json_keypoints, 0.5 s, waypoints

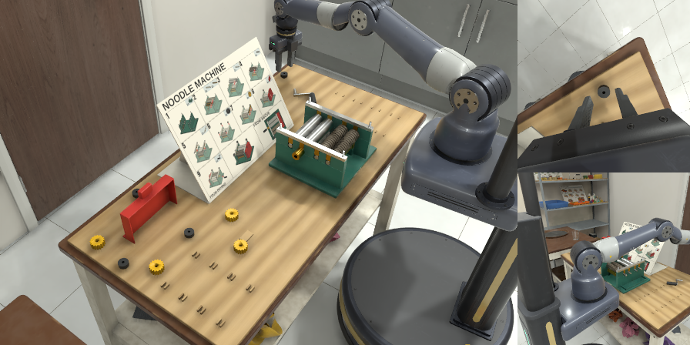R 707 -226 810, 0 0 -100, -36 -93 0, 44. Base. Camera 16 1198 1791, 35 -63 -69, -87 -49 1
{"arm": {"points": [707.2, -225.4, 930.1, 718.6, -196.1, 810.1, 695.8, -255.3, 810.2]}, "base": [0.0, 0.0, 0.000]}

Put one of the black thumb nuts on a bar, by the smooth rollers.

{"arm": {"points": [705.3, -225.2, 898.5, 716.9, -195.8, 778.5, 694.1, -255.1, 778.6]}}
